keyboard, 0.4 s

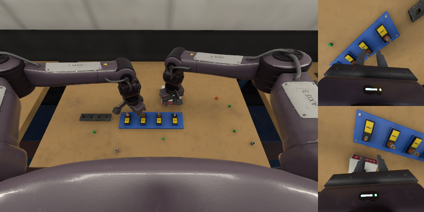R 61 603 370, 0 100 0, -93 0 -36, 35. L -116 602 310, 0 100 0, -70 0 71, 32. Base. Head 0 60. Camera 702, 0 86 50, 100 0 0

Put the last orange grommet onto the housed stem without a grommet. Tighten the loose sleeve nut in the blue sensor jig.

R> d86 f1 w26 q7 L> d24 f2 w14 e5
